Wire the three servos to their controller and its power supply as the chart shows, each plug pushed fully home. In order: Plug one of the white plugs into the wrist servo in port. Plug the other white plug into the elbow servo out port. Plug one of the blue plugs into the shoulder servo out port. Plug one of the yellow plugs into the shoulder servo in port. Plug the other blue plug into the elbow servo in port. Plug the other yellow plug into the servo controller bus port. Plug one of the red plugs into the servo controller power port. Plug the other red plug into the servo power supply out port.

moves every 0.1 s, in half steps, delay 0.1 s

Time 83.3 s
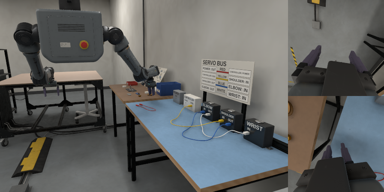C512 R515592692513597520576503435032e491534601 L292586665500600500595500531094e319534578

R476504497498464489500e469524480
R476504490496462488500e468526478
R476504487494462487500e467526477
R476502483492462488500e462524477
R476502480493460490500e461522476
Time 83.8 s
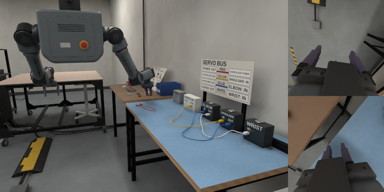C512 R509593691516596522594492466032e482541596 L292586665500600500595500531094e319535578

R476502475492460491500e462522473
R477502470489460491500e460520474
R477502467488462494500e460520474
R478502464489462495500e462518473
R478500462489462495500e463516472
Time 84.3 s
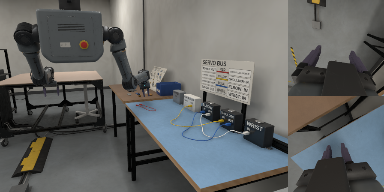C512 R502594683515597519599484504032e471547589 L292586665500600500595500531094e319535578

R478500462488464496500e463512472
R480500460489466498500e465510473
R479500459490468500500e466510475
R482500459491470501500e467508477
R481500462492472503500e470506477
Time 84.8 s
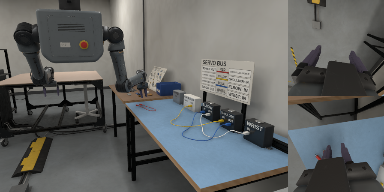C512 R496594672512598514591484538032e461551581 L292586665500600500595500531094e319535578

R483500465492474503500e474504479
R486500469492476503500e477504484
R488498472494480502500e481502486
R489498476495484503500e484502487
R491500480497488502500
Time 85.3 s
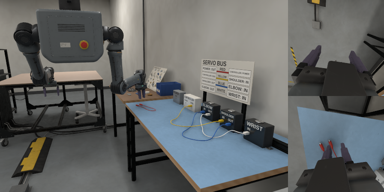C512 R492593663506599510580489559032e453552576 L292586665500600500595500531094e319535578

R493500486498492501500
R496500491498494501500
hold
hold
hold
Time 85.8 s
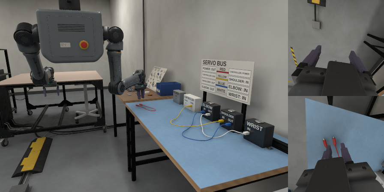C512 R490593659504600508575492565032e451552574 L292586665500600500595500531094e319535578

R500502500498500501500
R499516498495500503500
R498530497491500504500
R498534494491502504500
R499532496491502504500
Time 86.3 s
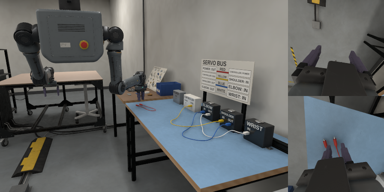C512 R490598659501600503575497566032e452552576 L292586665500600500595500531094e319535578

R499532498
R498532501
R499530498
R501524497
R502516499
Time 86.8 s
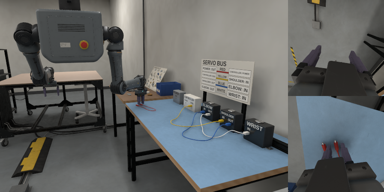C512 R490606658500600500576500565032e454552576 L292586665500600500595500531094e319535578

R501510502
R498506501
hold
hold
R500500500500500500468
hold
